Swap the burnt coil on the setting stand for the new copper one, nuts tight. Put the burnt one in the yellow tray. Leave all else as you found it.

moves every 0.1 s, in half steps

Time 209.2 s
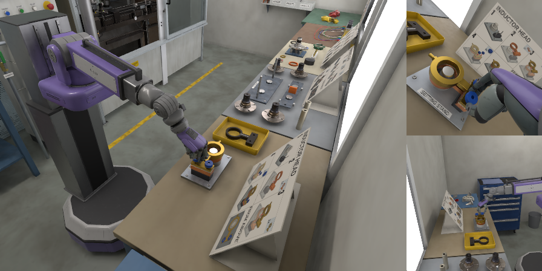C539 R500662417499600501587502451021t514529621i524566623m506566622r492528565l483531557e454609441

R500498502496616499500
R500498500498620502500
R500498500498622502500
R500496498498624502500
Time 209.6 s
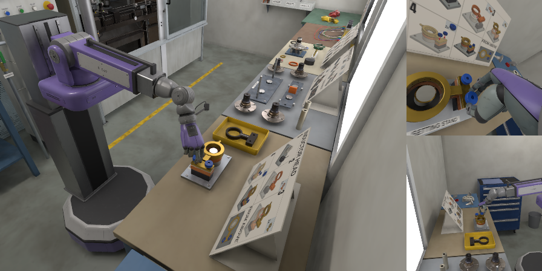C539 R500662417500600502526502403021t514530621i524566623m506566623r492528565l483531557e467609453

R500498498498626502500
R500498498498626502500t504516495i499491498m499492497r500501498
R500498498497626504500
R498498498499626504500
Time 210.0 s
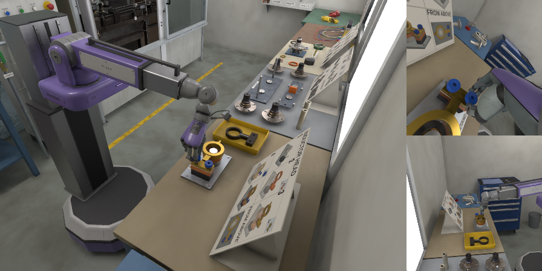C539 R500662417501600500444501417021t514529621i524566623m506565622r492529565l483531557e489609452

R498498498500624500500
R498496498499624496500
R496496497499592496500
R496496497500546498500
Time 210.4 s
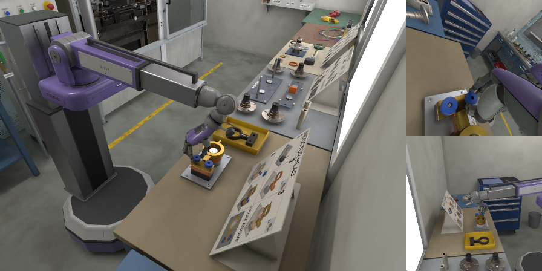C539 R500662417503600498402502480021t514529621i524566623m506565622r492529565l483531557e502609438

R496496497502514500500
hold
hold
R498496500500496500500t502511497i499495499m500496499l501500500
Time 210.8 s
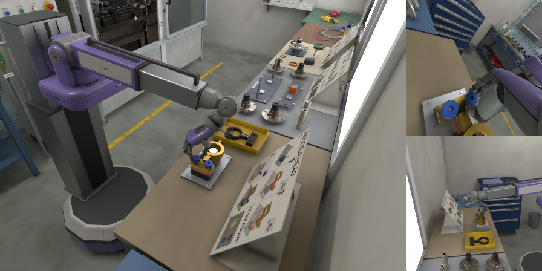C539 R500662417503600498401502486021t514529621i524565623m506565622r492529565l483531557e503609436

R498496500500494500500t501503500i500499500m500499500r500500499l501500500
R496498497500494500500t500499500i500501500m500501500r500500501l500500501
R496498497500492500500r499500500l500500501
R498498498500482500500t500500499i500501500m500501500r500500499
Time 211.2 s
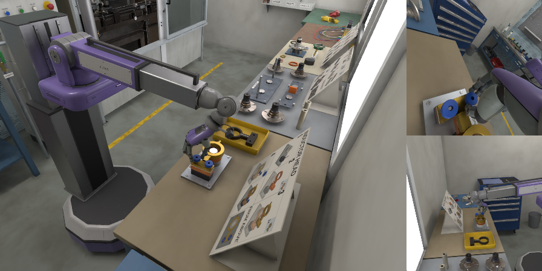C539 R500662417503600498402502482025t514526622i524567623m506566622r492529565l483531557e503609437

R498498500502466502500t500500499m500501500r500500499
R498498500502432502500t500497500i500504500m500504500
R498498500502400502500t501494500i500506500m500507500r500500503l500499504
R498498502500382502500t501496501m501507500r499501507l500500504
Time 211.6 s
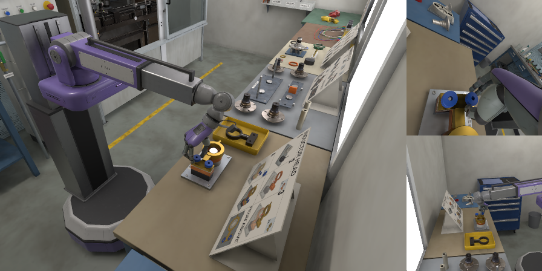C539 R500662416501600501418502443031t514524621i524571623m506570623r492529566l483531558e497609445

R498498502498376502500m501504500r499501505l500501509
R496496501498374502500m500501500r500500503
R496496501498374500500r500501503l500500504
R496498501498376498500r500501503l500500502
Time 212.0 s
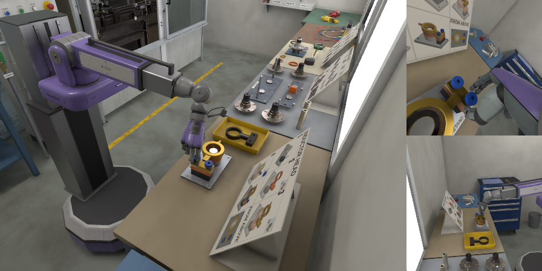C539 R500662417499600501488501401037t515522622i524573623m506574623r492530573l482531565e477609455

R496500499501376496500r499501503l500501502
R498498500501380496500r500501503l500501502
R498496500501384496500r500501503l500501502
R496496499501386496500l500501502
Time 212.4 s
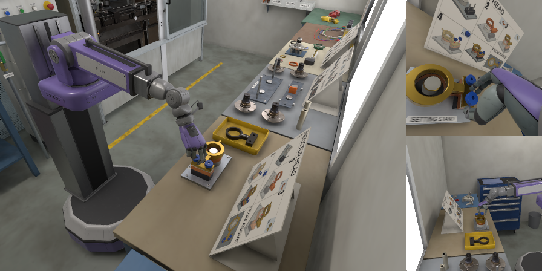C539 R500662417498600501565502424037t515522622i524573623m506574623r492531577l482532568e459609448

R496498497501388496500l500500503
R499498496501384496500
R500498498503380496500
R500496498503374496500
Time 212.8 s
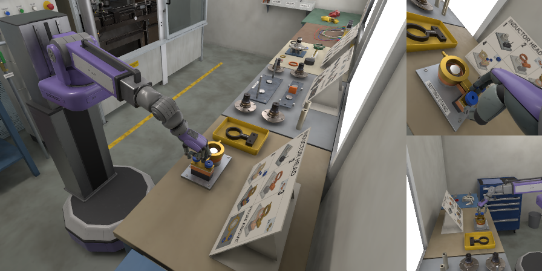C539 R500662417498600499600502492037t515522622i524573623m506574623r492532579l482532570e454609432

R500496498503374496500
R498498498504374499500
R498498500504374501500
R498498500504374501500
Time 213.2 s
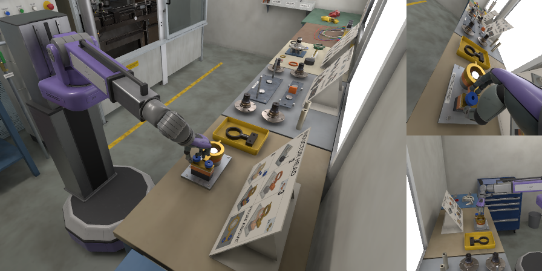C539 R500662417500600499571501570037t515522622i524573623m506574623r492532579l482532570e465609413

R500498500504376501500
R500498500502374500500
R500496500496374499500
R498496500496404497500
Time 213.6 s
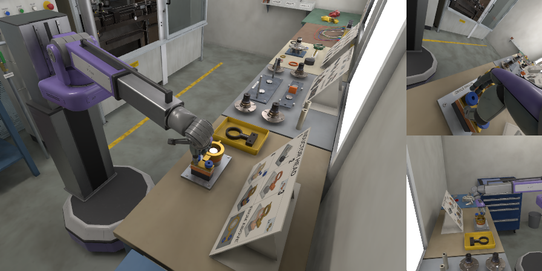C539 R500662416502600498494502600037t515522622i524573623m506574623r492532579l482532570e485609406

R500496502500448500500
hold
R498498500
hold
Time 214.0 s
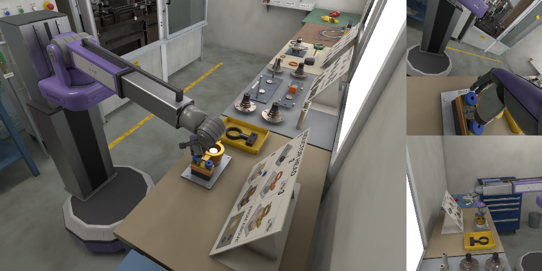C539 R500662417503600499472502596037t515522622i524573623m506574623r492532579l482532570e490609407

hold
Rt500501500i500499500
R498498500500504500500t500505500i500496500m501497500
R498498500498506500500t500508500i500492500m501493500
R498498500498506500500t500510500i500490500m500491501
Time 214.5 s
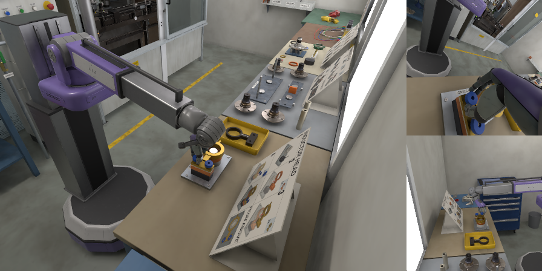C539 R500662416502600498474503597026t515527622i524568623m507569623r492532579l482532570e490609407

R498498502500506500500t500505500i500494500m500490500
R498498502500506500500t500499499i499499500m500495500
R498498500500508500500t501508497i499495499m500498498r500500498
R498498500502516500500t502516494i499492498m499496497r500499496l501500497
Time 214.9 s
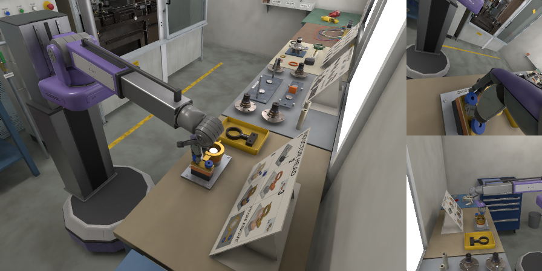C539 R500662417502600498479502598023t514528622i524566623m507566623r492532578l482532570e489609407

R498498500502532500500t502516495m499495497l502499496
R498498500502568500500r500499496l502499496
R498498502502600500500i498492498r500499496l502499496
R498498502502620500500t503515495i498491498m500494498r500499496l501499496
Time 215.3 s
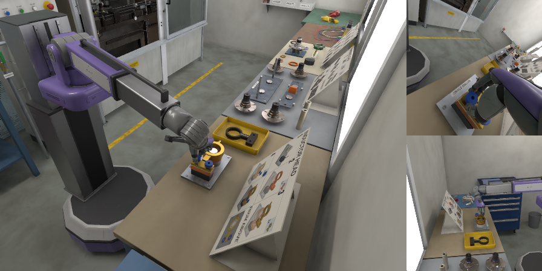C539 R500662417500600499530501596021t514529622i524565623m506565622r492530573l484531564e479609406

R498498502502624498500t504517495i498490498r500499496l501499496
R498498502502626498500t504519494i498489498m500493498r500499496l501500496
R498498502500624498500r500499496
R498498502498626498500r500499496l500500498
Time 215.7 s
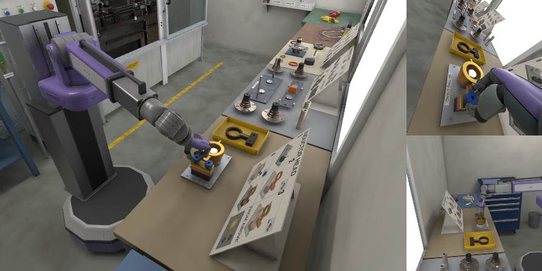C539 R500662417499600500591501542021t514529622i524565623m506565622r492529569l484530560e460609416

R498498502498626498500r500499496l500500498
R498498502498624498500
R498498502498620498500r500500496l500501499
R498498502496616499500
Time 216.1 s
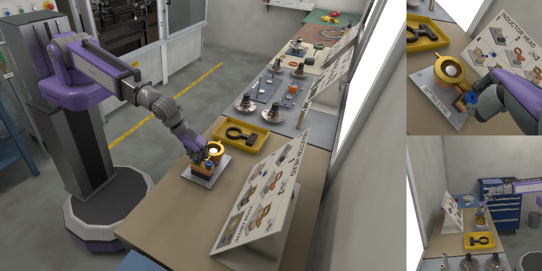C539 R500662417499600502592501460021t514530622i524566623m506565623r492528566l483530557e453609436

R500498502496616499500
R500498502496616499500
R500498502498620500500
R500498500498624502500
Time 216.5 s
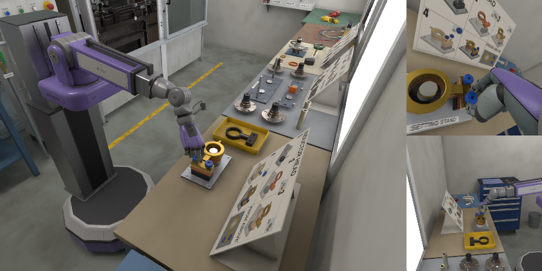C539 R500662417501600502536502407020t514530622i524566623m506565623r492528565l483531557e462609451

R500498500498626502500
R500498498498626502500
R500498498498626502500
R498500498499624504500
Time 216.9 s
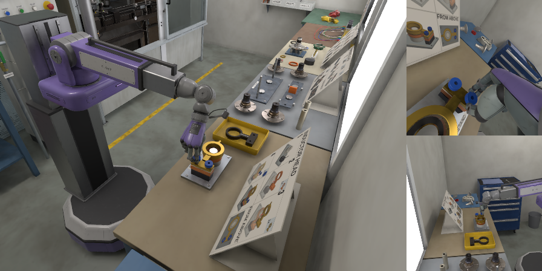C539 R500662417502600500453501412021t514529622i524565623m506565623r492528565l483531557e483609454

R498500498499626504500
R498498498500626500500
R498498500500624498500
R496498499500592498500
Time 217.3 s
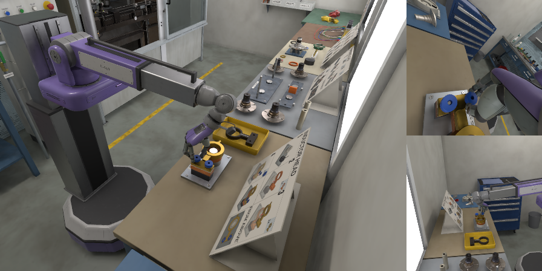C539 R500662417503600498406502467020t514529622i524565623m506565623r492528565l483531557e501609441

R498498498502546500500
hold
hold
R496498499500498500500t504517495
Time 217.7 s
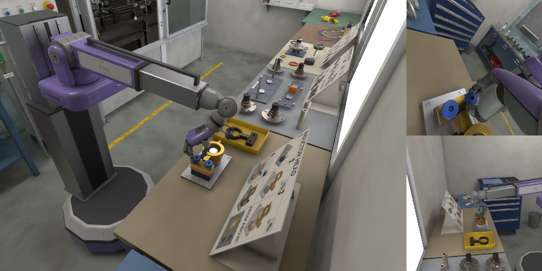C539 R500662417502600499401502486020t514529622i524565623m506565623r492528565l483531557e503609436

R496498499500496500500t502508498i499495499m500497499r500500499
R496498499500494500500t500500499i500501500m500501500r500500499
R498498500500492500500t500500499r499500500
R498498500500482500500i500501500m500501500r499500500
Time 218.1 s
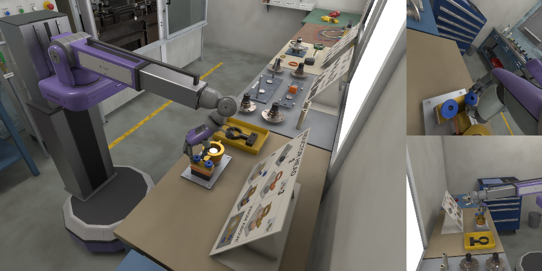C539 R500662417502600498402502481024t514527622i524567623m506566623r492528565l483531557e503609437

R498498500500466502500t500501500i500501500m500501500r501500500
R498498500502432502500t500499500i500502500m500502500r501500500
R498500500502398502500t500495500i500506500m500506500r500500502l500500502
R498498500500380502500t501493500i500507500m500509500r499500503
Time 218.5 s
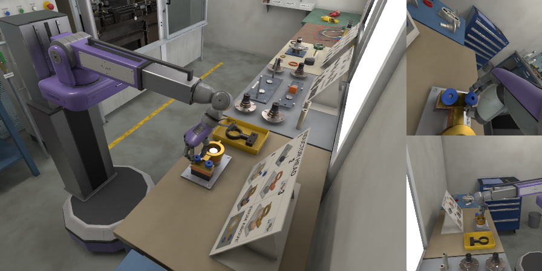C539 R500662417501600501424501435031t514524622i524571623m506571623r492528567l483531558e497609445

R498498500498374502500t501495500i500504500r499502506l499500508
R496498501498376500500t501498500m500502500r499502506l500500505
R496498501498374500500r499502505l500501508
R496498501498374498500m501498500r500501503l500501506
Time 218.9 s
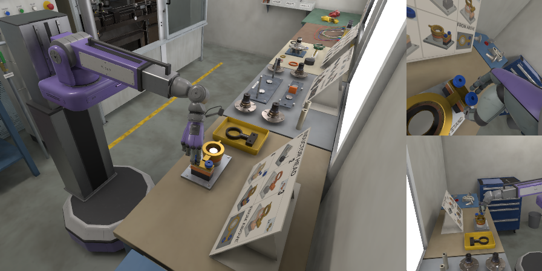C539 R500662417499600501488501401038t515521622i524574623m506575623r491530573l483531564e477609455

R496498499500374498500t500501500r500501503l500501506
R496498501500380498500r500500502l500501502
R498496500499384496500r500500502l500501502
R498496500501386496500l500501502
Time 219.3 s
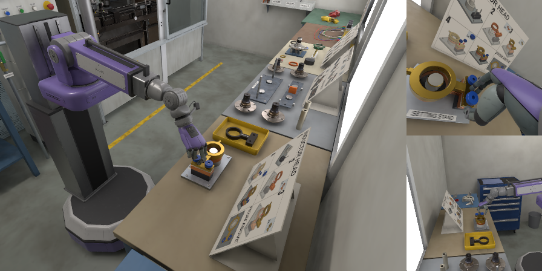C539 R500662417498600500572501430037t515522622i524574623m507574623r492531578l482532569e459609449

R497496495501388496500
R499498496503384496500
R498498498503380496500
R500498498503376496500
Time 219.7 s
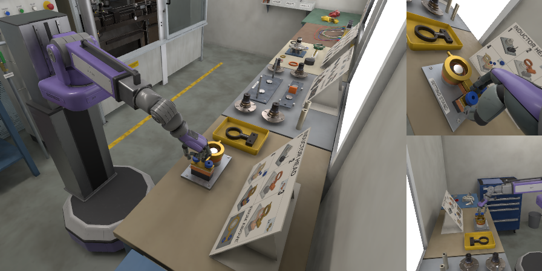C539 R500662417499600499600501503037t515522622i524574623m507574623r492531578l482532570e453609432

R500496498502374498500
R500496498502374498500
R500498500504374501500
R498498500504374501500
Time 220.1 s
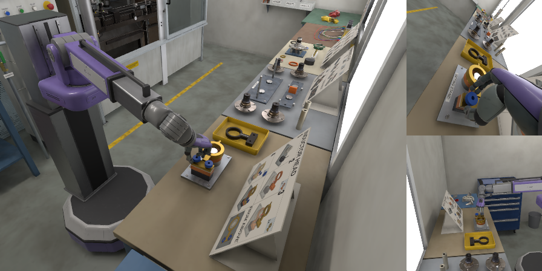C539 R500662417500600498564501577037t515522622i524574623m507574623r492531578l482532570e464609413

R498498500504374503500
R498498500500374502500
R500496500496374499500
R500496500498404498500
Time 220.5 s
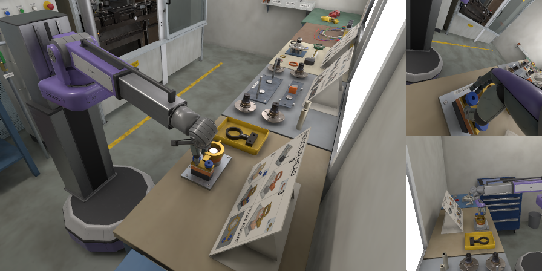C539 R500662416503600497485503599037t515522622i524574623m507574623r492531578l482532570e485609407

R500496502500450500500
hold
hold
hold
R498498500500502500500t500502500i500494499m500498500
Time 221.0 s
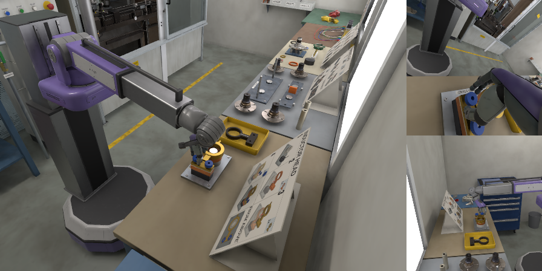C539 R500662417503600498472503596037t515522622i524574623m507574623r492531578l482532570e490609408

R498498500500504500500t500505500i500491499m500495500
R498498500500506500500t500508500i500493500m500492500
R498498500500508500500t500510500m500490500
R498498500500506500500t500504500i500502500m500495500
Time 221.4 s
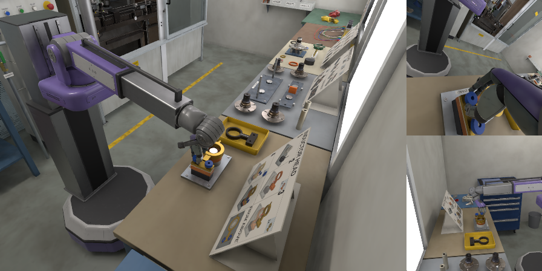C539 R500662417503600498476503597023t515528622i524567623m507566623r492531578l482532570e489609407

R498498500500508500500t500502499i499496499m499499499
R498498500502518500500t501509497i499492499m499496498r500499497l501500498
R498498500502534500500t502513496i499491499m499493497r500499496l501499496
R498498500502566502500r500499496l502499496
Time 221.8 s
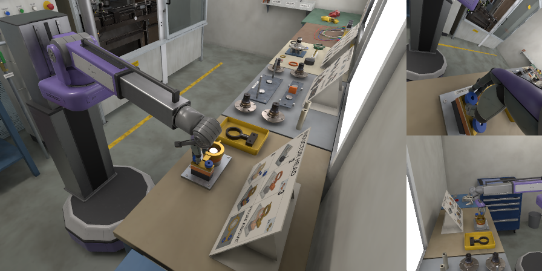C539 R500662417502600498488502599022t514529622i524566623m506565623r492531576l482532568e487609406

R498500500502600502500t503513496i499491498m500493498r500499496l502499496
R496498499504620501500t503514495r500499496l501499496
R496498499502624498500t503516495i498491498m500493498r500499496l501499496
R496498499502626498500t504518494i498490498m500492497r500499496l501499496
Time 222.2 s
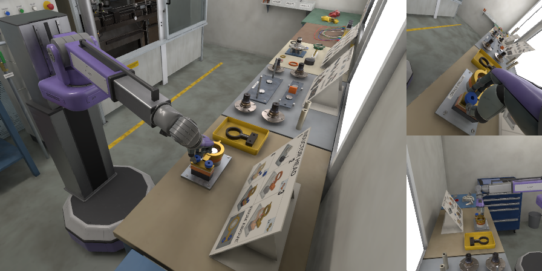C539 R500662416499600499549501587021t514529622i525565623m506565623r492530573l483531563e469609409

R498498502500626498500t504518494i498489498m500491497r500499496l501500497
R496498501498624498500r500499496l500500498
R496498501498624498500r500499496l500500498
R496498501498624498500
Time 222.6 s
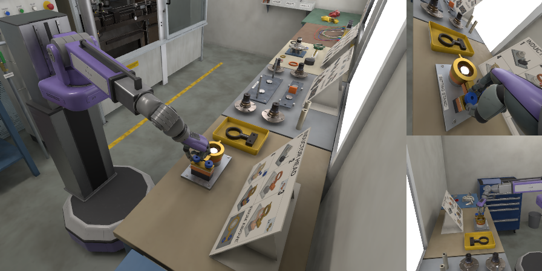C539 R500662416499600501599501510020t513529622i525564623m507564623r492528568l483530559e455609426

R498498502498620500500t505519494r500500496l500501499
R498498502496616499500
R497498504496614499500
R497498504496616499500
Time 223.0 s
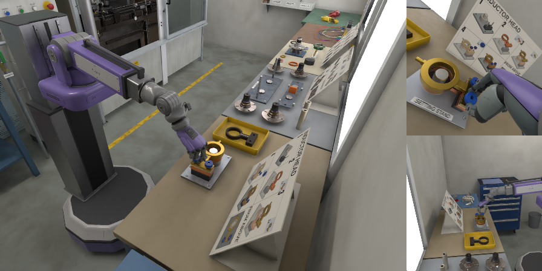C539 R500662416500600502576501435020t514529622i525565623m507564623r492528565l483531557e456609445

R500498502498620502500
R500498502498624502500
R500498500498626502500
R500498500498626502500
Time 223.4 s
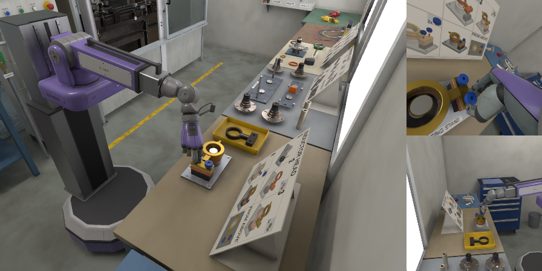C539 R500662417501600502505501400020t514529622i525565623m507564623r492528565l483531557e471609454

R500498500497626504500
R500498500499626504500t506519494r500501498l501500500
R500498500500626502500
R500498498500626500500
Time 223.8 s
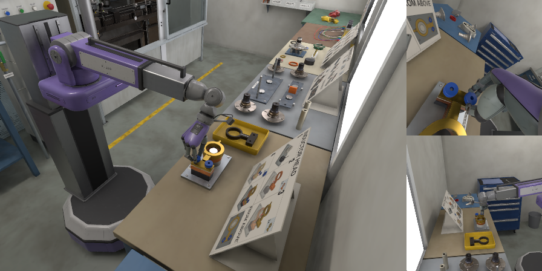C539 R500662417501600500427501431020t514529622i525564623m507564623r492529565l483531557e493609449

R500498498500622498500
R500498498500590498500
R498498498500546500500
R498498498
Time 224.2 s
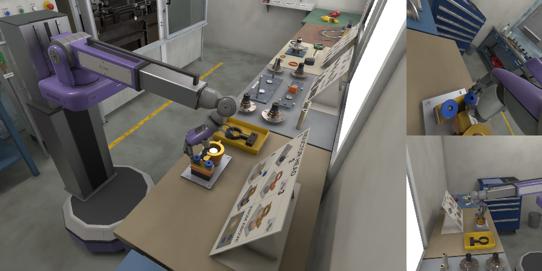C539 R500662417502600498401502485020t514528622i525564623m506564623r492529564l483531556e503609437

hold
hold
R498498498500496500500t504513496i498493498m500495498
R498498498500494500500t501503500i500498500m500499500r500500499
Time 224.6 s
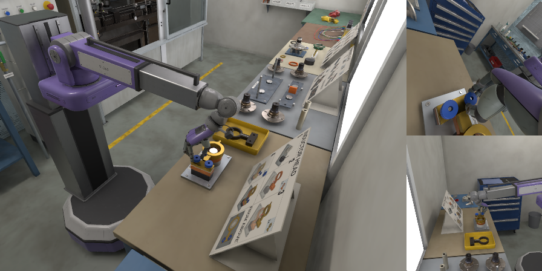C539 R500662417502600498401502485021t514528622i524565623m506564623r492529564l483531556e503609437

R498498498500494500500t500499500i500501500m500501500r500499500
R500498498500492500500r499500500
R500498498502482500500i500501500m500501500r500501500
R498498498502466502500t500499500i500501500m500501500r500501500
